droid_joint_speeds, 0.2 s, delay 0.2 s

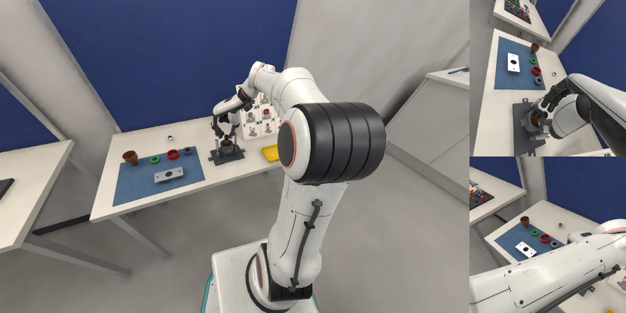R joints 11 7 96 15 78 -103, 598 31 140, 0 0 -100, 53 85 0, 25, tips 22 43 176, 34 89 178, 9 89 178, -15 58 92, -31 56 82. Torso joints 364. Camera 20 136 592, 68 -17 -72, -25 -97 0

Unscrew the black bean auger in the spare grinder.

[0.00, -0.02, 0.05, 0.03, -0.08, 0.07, 0.82, 0.000, 0.000, 0.000, 0.000, 0.000, 0.000, 0.000, 0.000, 0.000, 0.000, 0.000, 0.000, 0.002, -0.003, 0.005, 0.000]
